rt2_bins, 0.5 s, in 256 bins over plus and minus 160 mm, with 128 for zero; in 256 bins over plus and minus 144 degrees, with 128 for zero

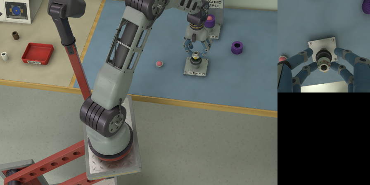R 681 389 928, -1 -3 -100, 88 -48 1, 46, tips 18 -31 146, 18 31 147, -18 23 146, -18 -22 146. Base. Camera 427 -897 2412, -2 60 -80, 99 -13 -11

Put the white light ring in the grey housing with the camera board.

0 127 128 119 123 130 128 161 128 128 128 128 128 128 128 128 128 128 128 128 128 128 128
